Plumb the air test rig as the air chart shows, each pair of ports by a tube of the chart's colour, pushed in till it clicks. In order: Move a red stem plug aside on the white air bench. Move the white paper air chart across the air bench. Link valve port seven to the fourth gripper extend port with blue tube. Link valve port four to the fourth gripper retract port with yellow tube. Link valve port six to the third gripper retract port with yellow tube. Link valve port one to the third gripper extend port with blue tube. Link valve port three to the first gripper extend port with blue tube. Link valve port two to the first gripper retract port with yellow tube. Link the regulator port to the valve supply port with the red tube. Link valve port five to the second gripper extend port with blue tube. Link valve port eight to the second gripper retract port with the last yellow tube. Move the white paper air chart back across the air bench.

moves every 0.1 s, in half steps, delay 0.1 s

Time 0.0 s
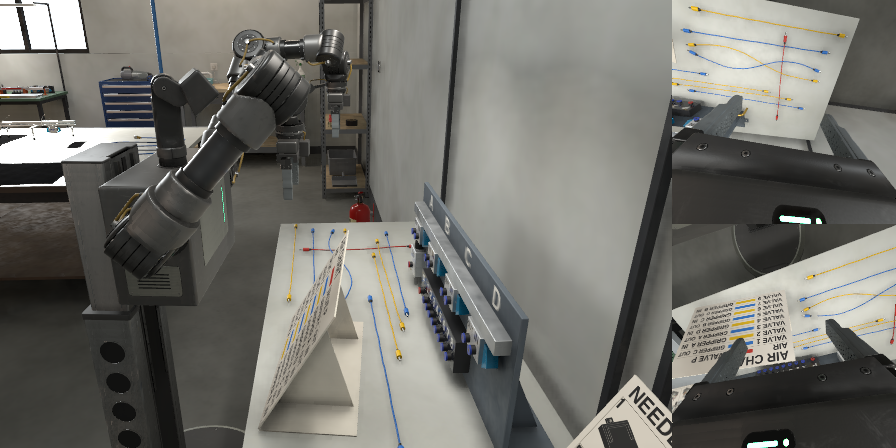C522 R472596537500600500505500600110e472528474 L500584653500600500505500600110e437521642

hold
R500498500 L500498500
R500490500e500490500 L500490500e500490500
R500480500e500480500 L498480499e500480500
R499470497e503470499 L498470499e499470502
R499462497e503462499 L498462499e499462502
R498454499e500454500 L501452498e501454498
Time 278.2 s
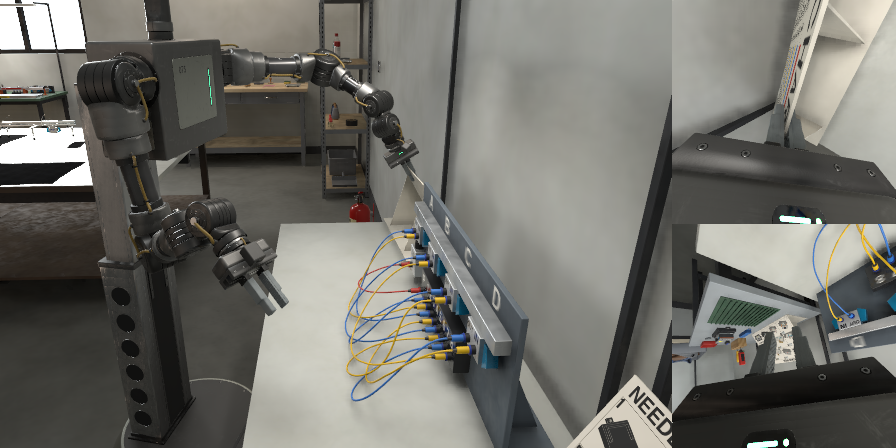C522 R473623447561564454560500580023e394626521 L566627673550587506414550490003e488534700

L417458496500478498500
L407466488500468500500e485468518
L409474477498464500500
R500502498 L414482472498462500500
L421486466500462500500
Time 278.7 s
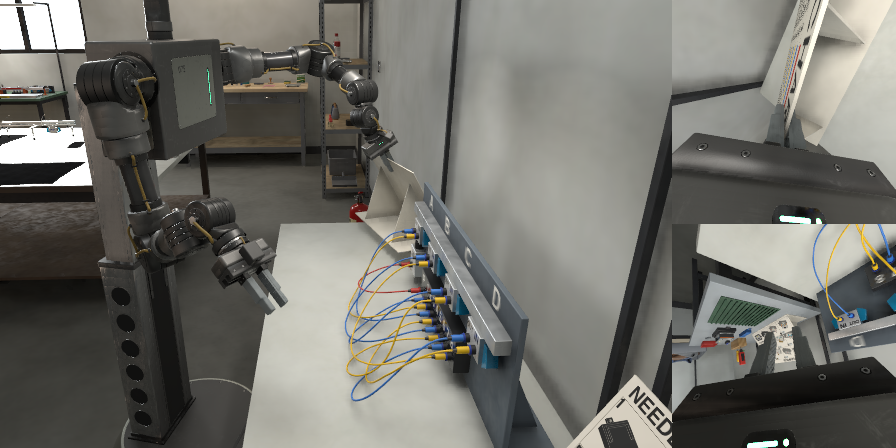C522 R473623447561564454560500580023e394626521 L545619670547586518420550468003e485528704

L426488463500462500500
L429490458500462500500e538478430
L433492455500462500500e540460413
L434490453500462500500e541452397
L436490453502462500500e535452390
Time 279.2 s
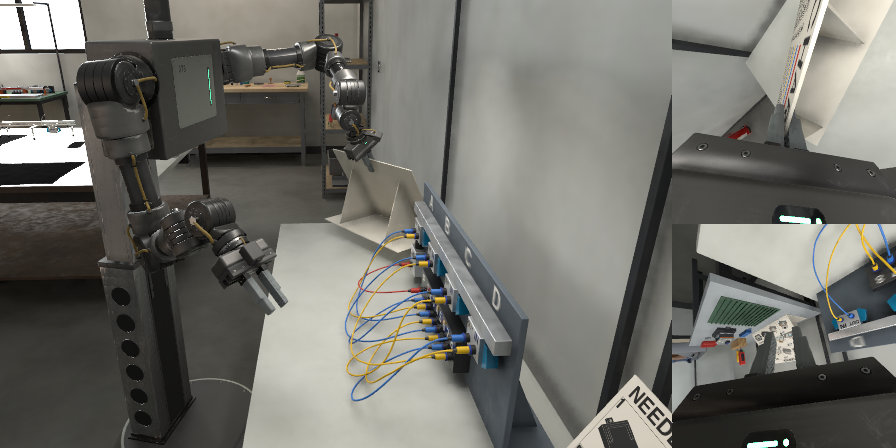C522 R472623447561564454560500580023e394626522 L528617661538587532435550443003e494521686

L440490450502462500500e530456383
L442492449502460500500e522454385
L443492447500460500500e514462386
L443492447500462500500e507470392
L445492445502462500500e503472401
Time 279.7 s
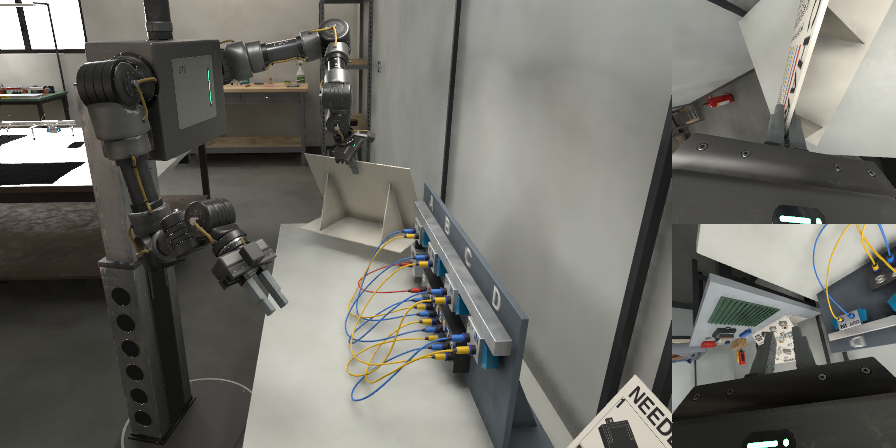C522 R473623447561564454560500580023e394626522 L514615648525587543457550424003e499512660

L448492442502462500500e501486410
L450492441500462500500e493482413
L452492439500462500500e490482418
L452492441500462500500
L452492439502462500500
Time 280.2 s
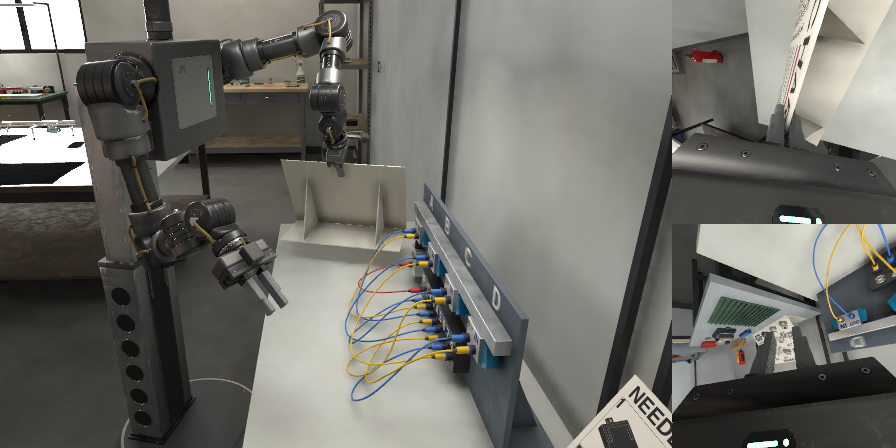C522 R473623447561564454560500580023e394626522 L502613633509587549485550415003e498508640

L454494439500462498500e489496441
L456494438500462498500e487492441
L458492440500462500500e487494450
L458492438500462500500e491506459
L460492437500464500500
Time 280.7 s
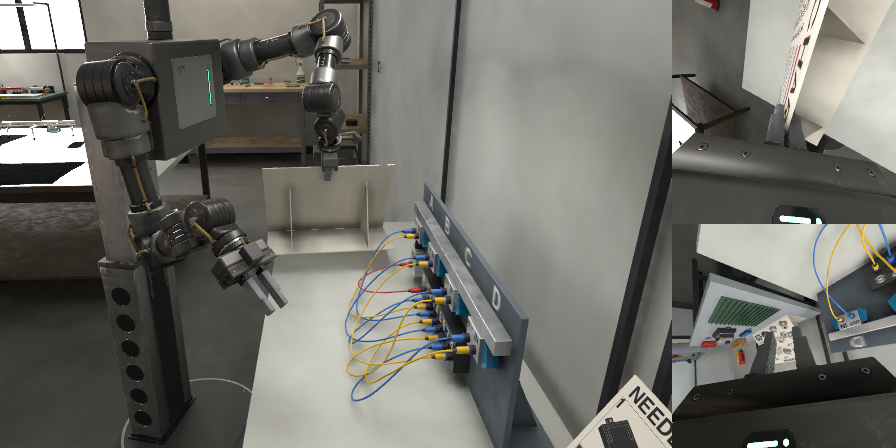C522 R472623447561564454560500580023e395626522 L491612618492587549514550414003e495508628

L460492439500464500500
L460492439500462500500e493508469
L462492439500462500500e488498464
L464492438500462500500e489498468
L464494438502462500500e492506473
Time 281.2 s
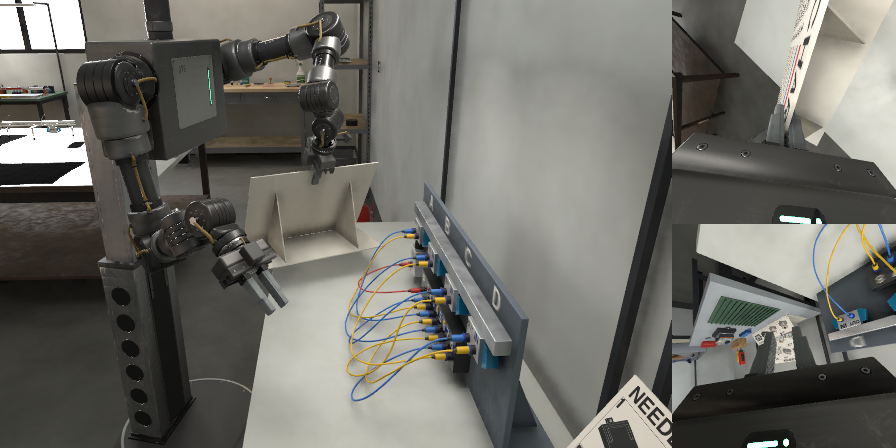C522 R472623447561564454560500580023e394626521 L481610603476587544541550424003e493509620

L464494440500462500500
L467494442500464500500
L469492443500464500500
L469494443500462500500
L470494445500460502500
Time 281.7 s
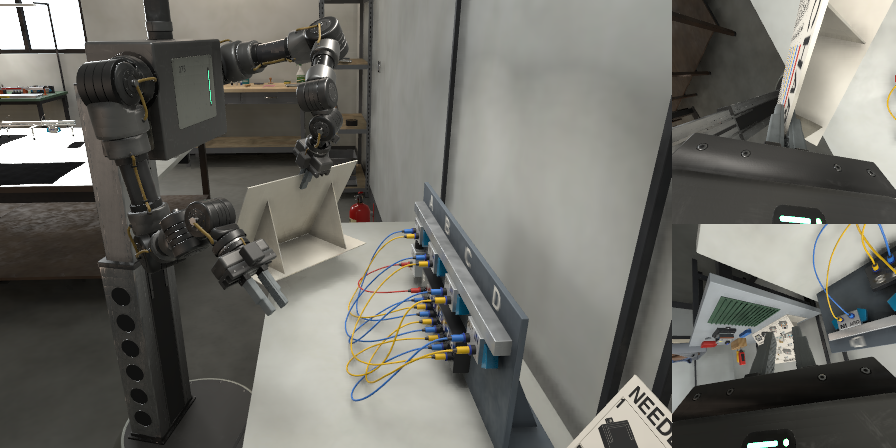C522 R473623447561564454560500580023e394626521 L473609588464587534564549441003e493513617

L470494447500462502500
L470494449500462502500
L471494451500462500500
L471494453500462500500
L471494453500462500500
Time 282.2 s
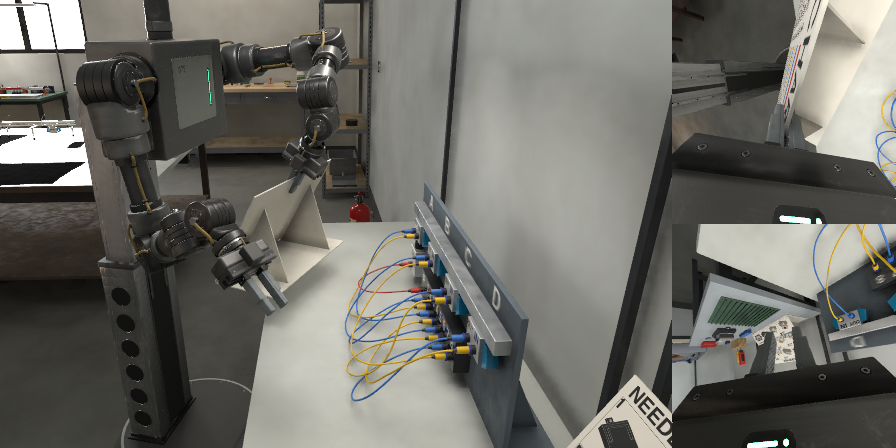C522 R472623447561564454560500580023e394626521 L466608575455587520580549466003e495520619

L470494455498462502500
L470494457498462502500
L469494460500462502500
L466492458500464502500e506520507
L467492460498468502500
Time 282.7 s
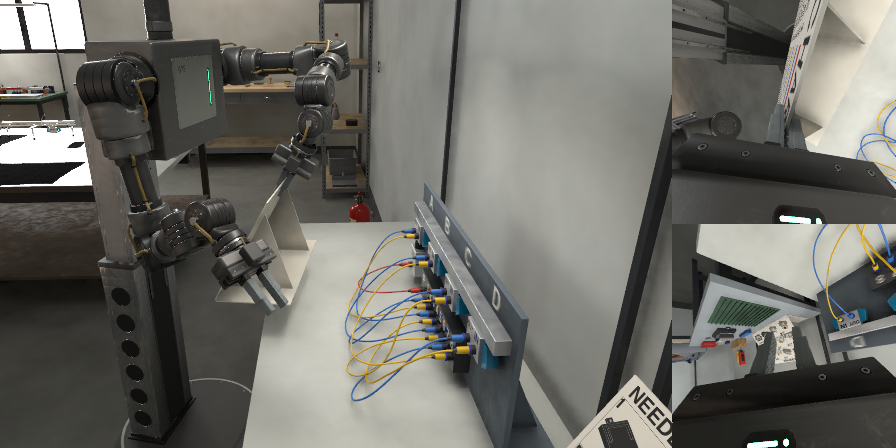C522 R473623447561564454560500580023e394626521 L458607565451587504587549494003e497526622

L469492464498470502500
L471492472500476502500
L479492478500482502500
L487494487500490502500
L494498493
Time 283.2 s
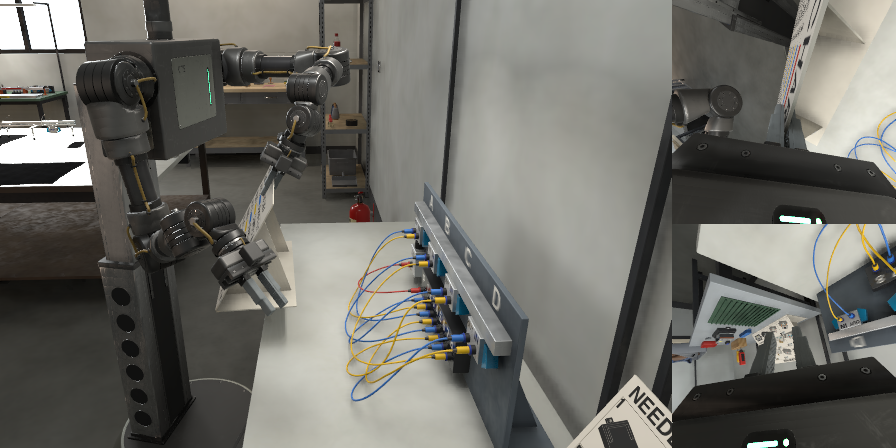C522 R472623447561564454560500580023e394626521 L452606558451587494586549511003e497530622

L498498498
hold
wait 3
L500502502
hold
hold
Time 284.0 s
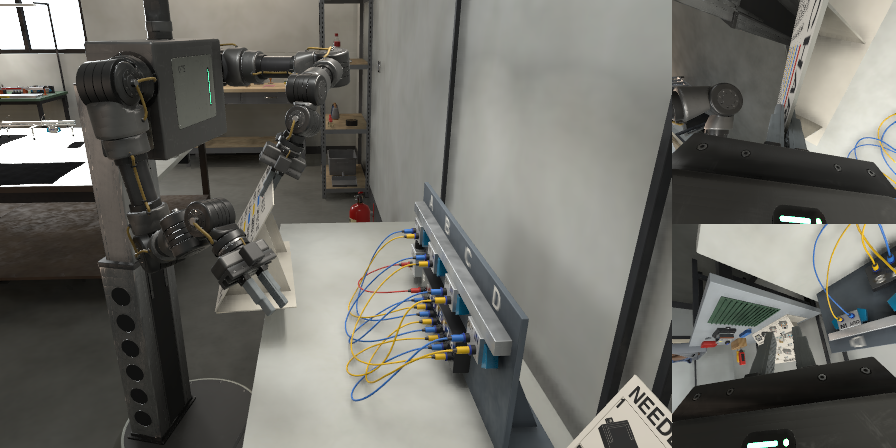C522 R472623447561564454560500580023e394626521 L452606558451587494586550511003e497531622

hold
hold
B499500493
B497500481
R498500498 B495500467
R495500497 B494500454
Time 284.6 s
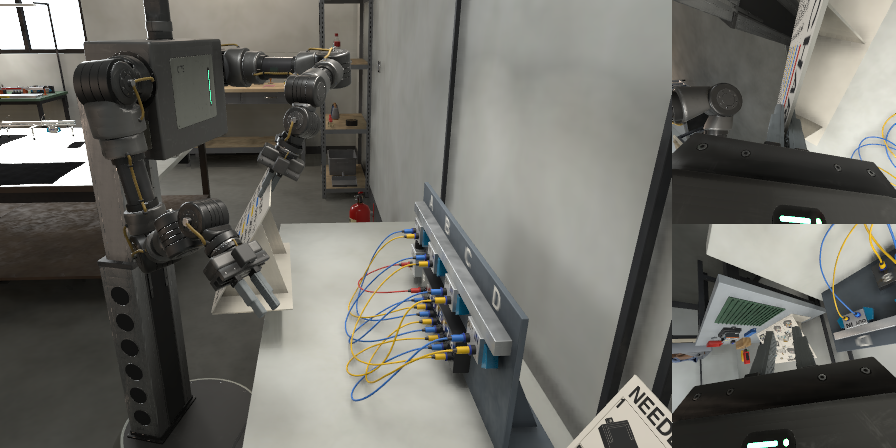C522 R464623443558564450565500576023e389626521 L450606554450587496586550506003e497531616

L495498497 B492500444
R495500497 B490501435
R496500500500502500500 B490501430
L498498501 B490501426
B489501426
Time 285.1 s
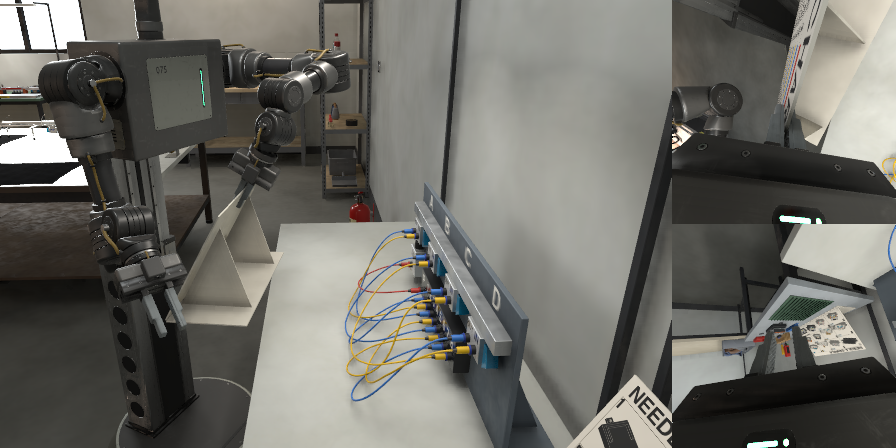C522 R420624427544564437582500558023e365626520 L433606539451587508586550485003e495531587

R500498500 B489501427
B490501432
B491501438
B493501447
B494500459
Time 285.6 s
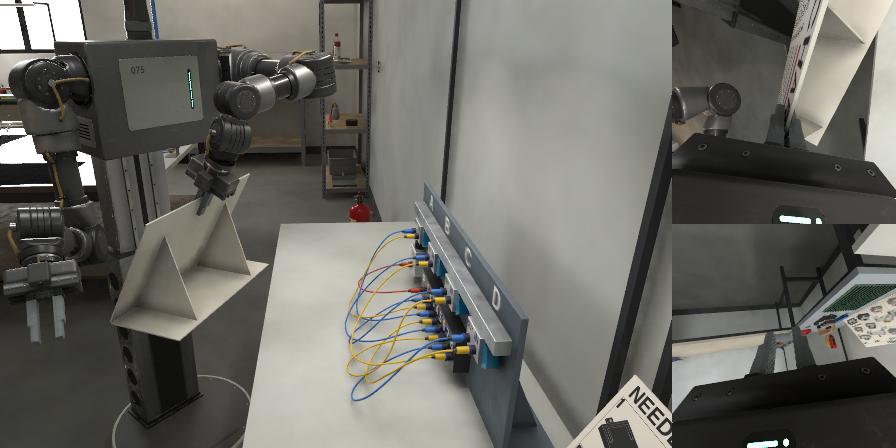C522 R373623423528564429593500536023e343626527 L413606528455587520579550465003e485531560

R503498500 B496500470
R504498501 L503498503 B498500483
R506498500500498500500 B503500495
R504500501 B512500506
B524500512
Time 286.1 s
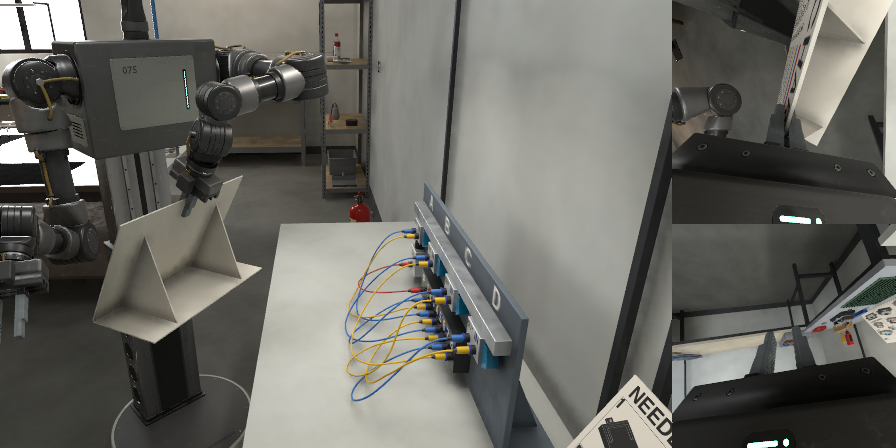C522 R366623423526564427595499533023e344626527 L410606526456587522578549461003e484531553

B536501516
B547501520
B555501523
R504502496 L506500497 B561501526
B563502529
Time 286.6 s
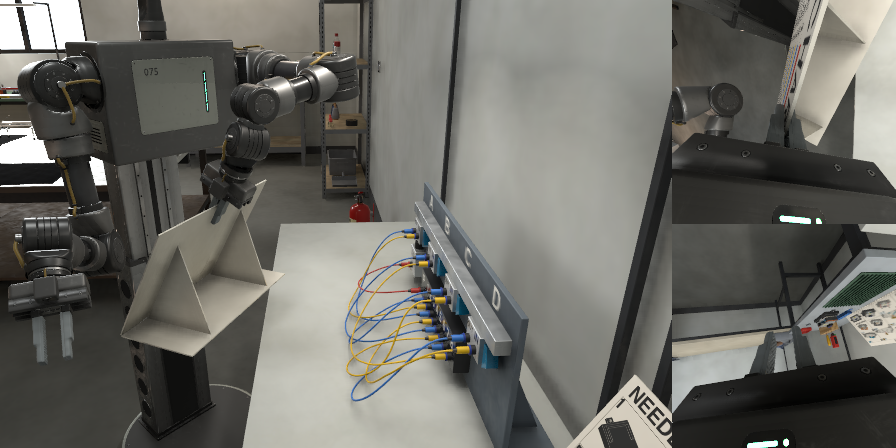C522 R399623405531564430592500540023e367626508 L435606511454587519581550467003e506531545

R503498503 L503498503 B564502530
B561502528
B556501526
B550501523
B540501518
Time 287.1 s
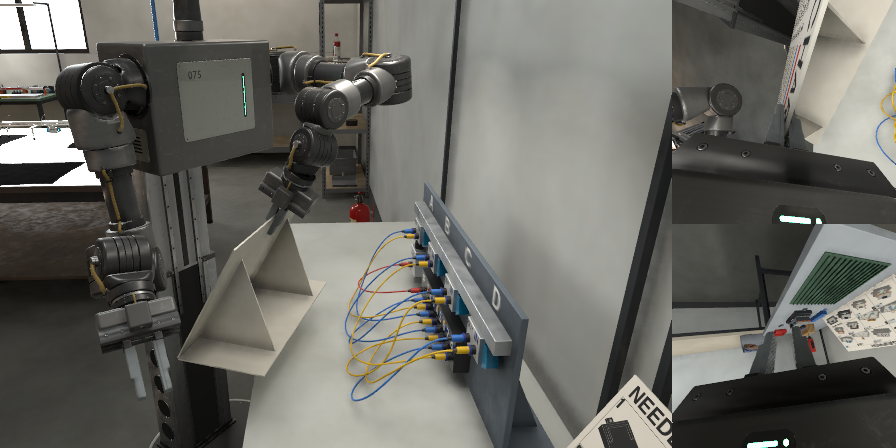C522 R442624387538564433587500549023e398626487 L467606497452587514583550476003e533531539

R494498502 B528501513
B515500506
R492496506
hold
L492496503
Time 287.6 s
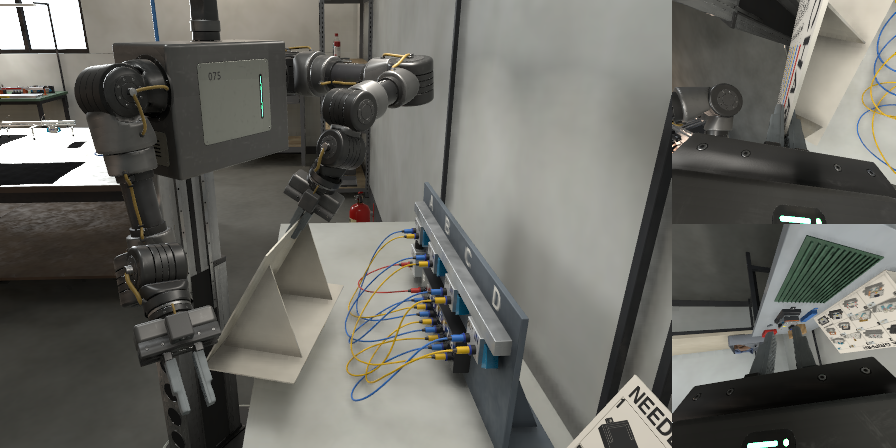C522 R451623384539564434586500551023e407626482 L474606494452587513584550478003e540531537

hold
hold
hold
hold
hold
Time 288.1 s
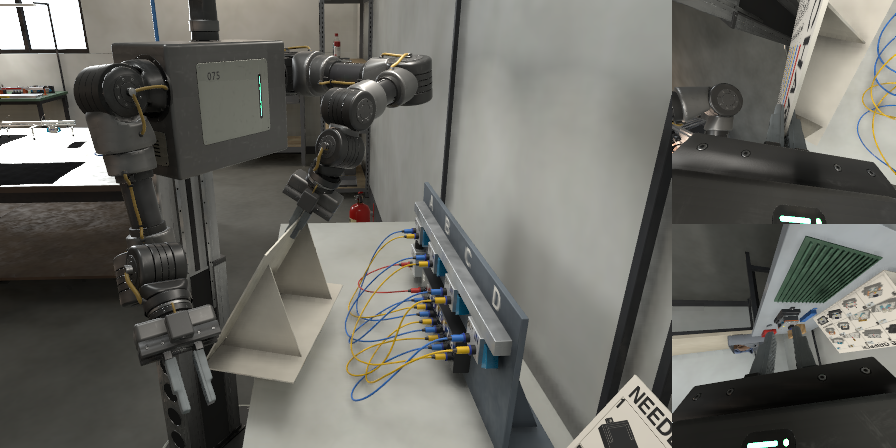C522 R452624384539564434586500551023e407626482 L475606494452587513584550478003e540531537

hold
hold
hold
L507518488501494502500
L506538477501488502500
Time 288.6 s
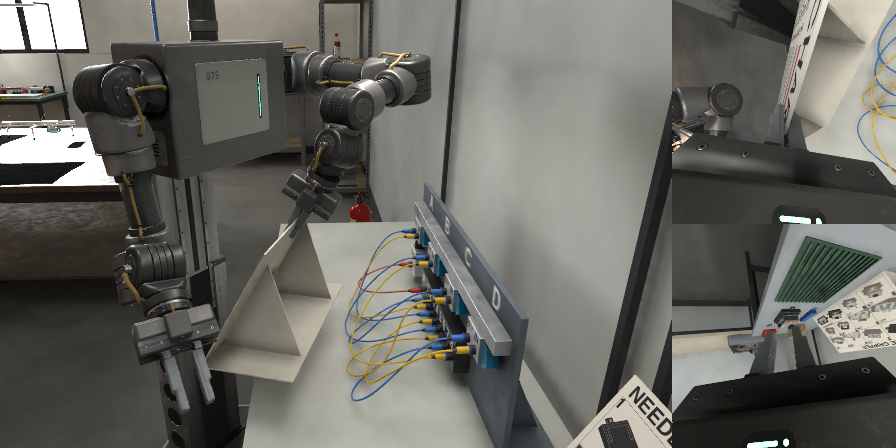C522 R452623384540564434586500551023e407626482 L475607494452587512584550479003e540531537

L499558467501480502500
L493568461500476500500
L505572465500480500500
L521568471
L524560481501496502500
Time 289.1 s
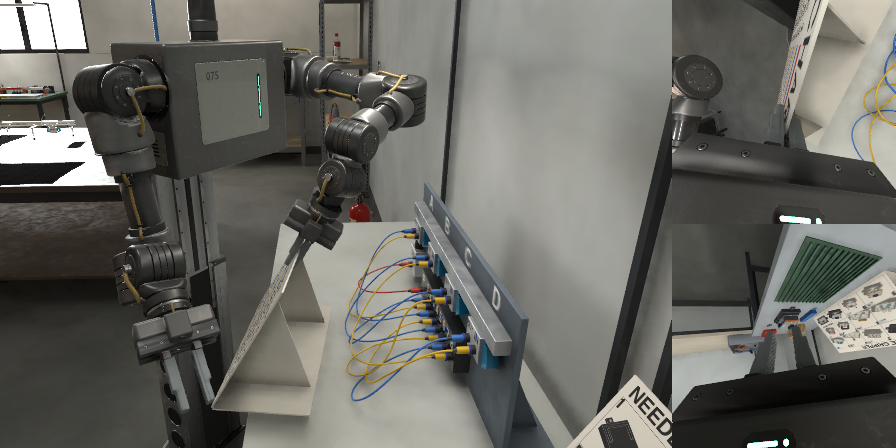C522 R452623384540564434586500551023e407626482 L476623485450587505586550492003e537544535

L516552492
L519532499
L533512502
L540500502
L543498502e511484509
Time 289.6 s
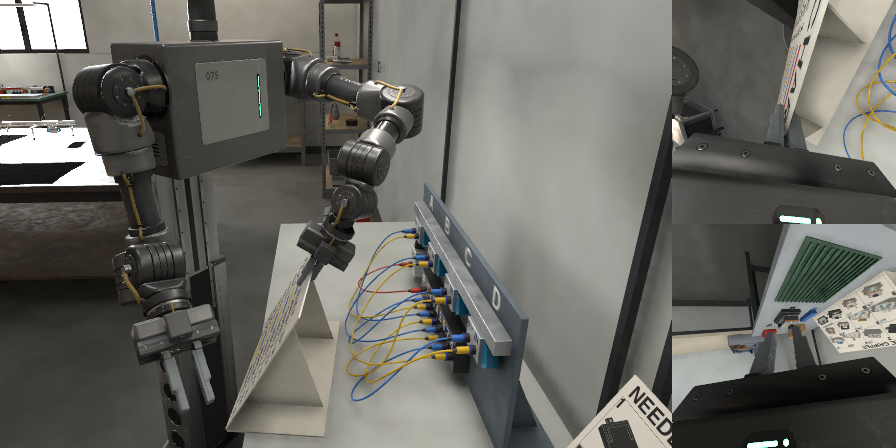C522 R452623384540564434586500551023e407626482 L483631484450586505586550493003e537548536

L543498502
L542498501
L526498502
L510500500499500498500
hold
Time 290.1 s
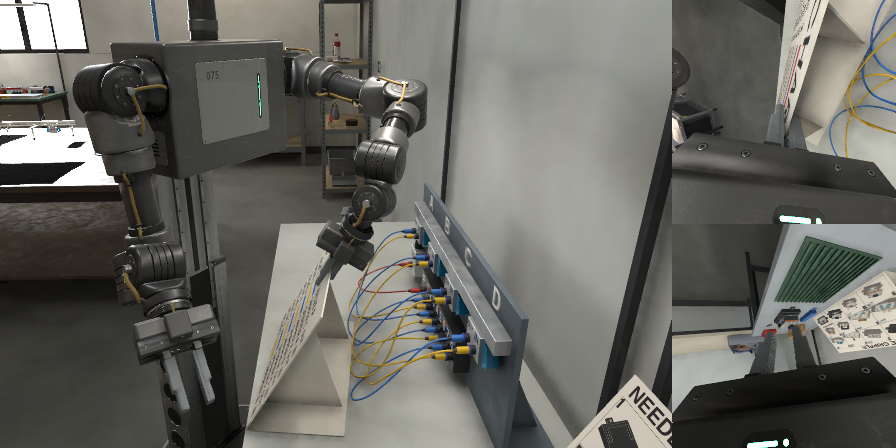C522 R452623384540564434586500551023e406626482 L490631484450587505586550493003e538545537

L498500501
hold
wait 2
L500500500500500500540
L500500500500500500540
L500500500500500500540
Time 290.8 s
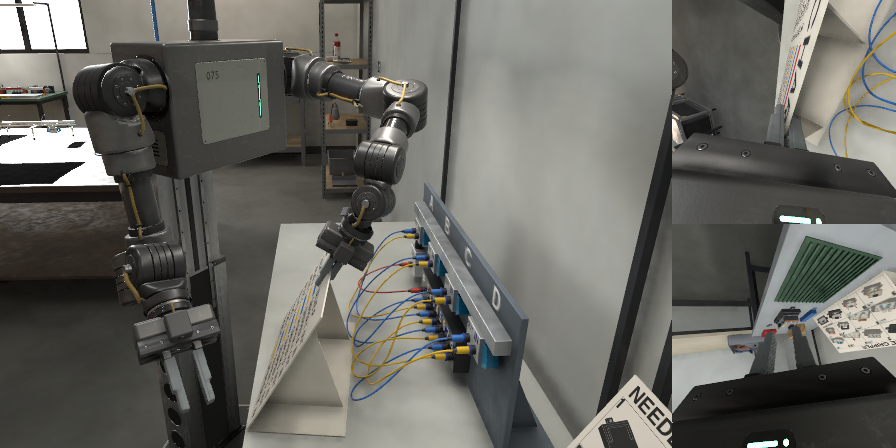C522 R452623384540564434586500551023e407626482 L490631484451587504586550492012e538545537

hold
hold
hold
hold
hold
L506486501
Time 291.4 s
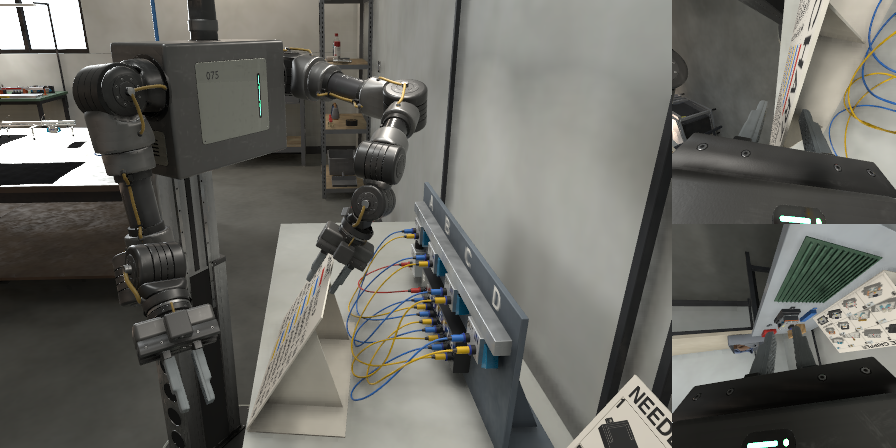C522 R452623384540564434586500551023e406626482 L490631484451587504586550492045e538545537

L514472500
L528454498
L534440496
L537426497
L535418498
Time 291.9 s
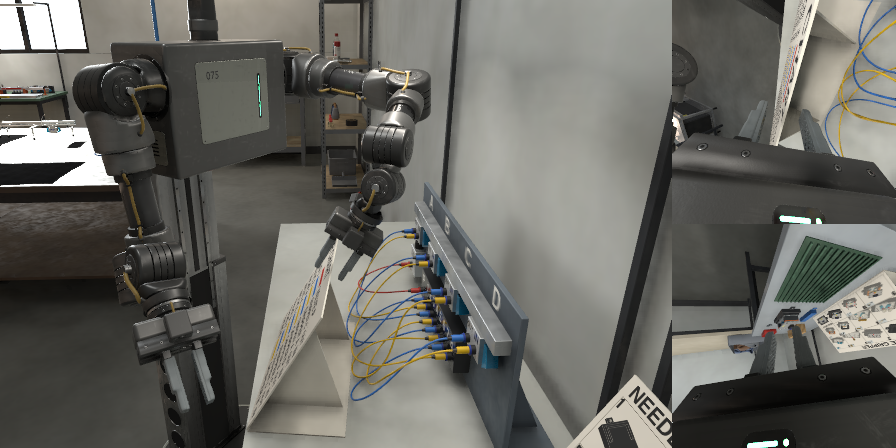C522 R452623384540564434586500551023e407626482 L497620484451587504587550493045e541537539

L532414497
L529418497e506436508
L523430499
L519448499
L512470499
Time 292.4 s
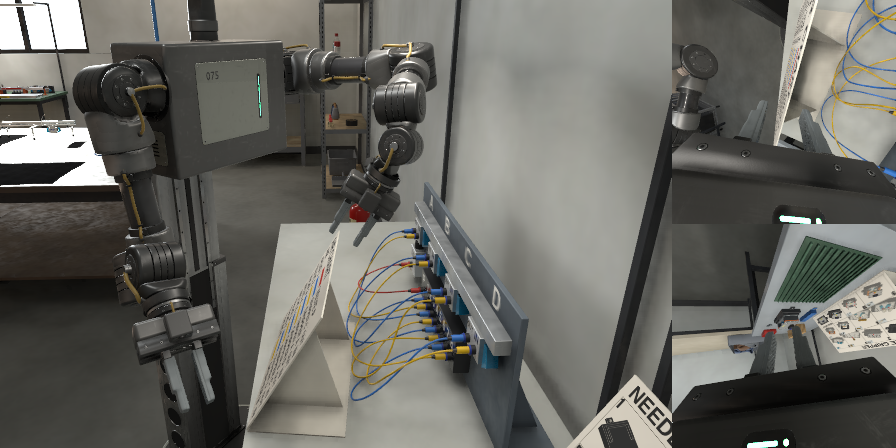C522 R452623384540564434586500551023e407626482 L503601483451587504587549492045e543524542

hold
hold
hold
hold
hold
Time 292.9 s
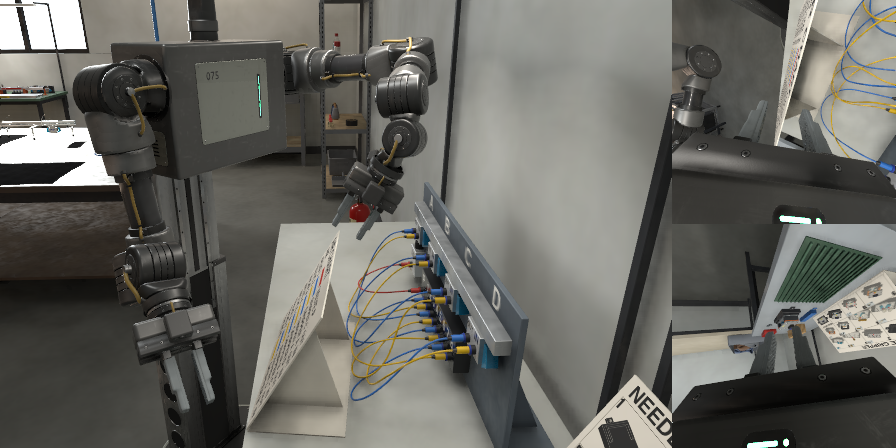C522 R452623384540564434586500551023e407626482 L504600483451587504586550492045e543523542

hold
hold
hold
hold
hold
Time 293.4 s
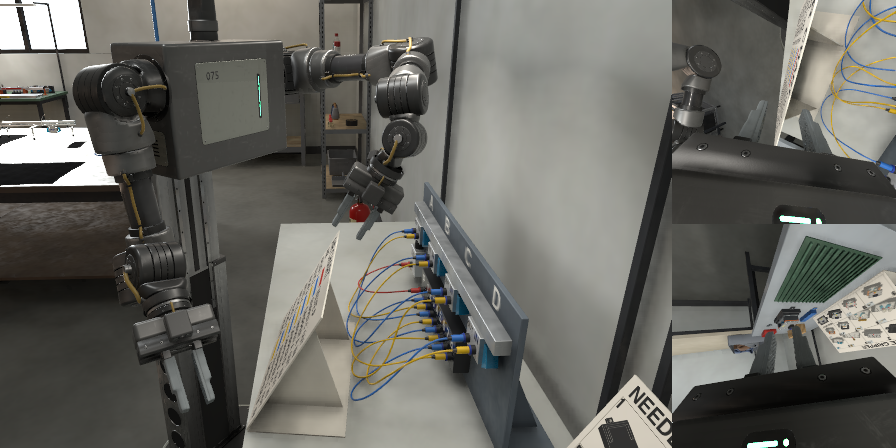C522 R452623384540564434586500551023e407626482 L504600483451587504586550492045e543523542

done
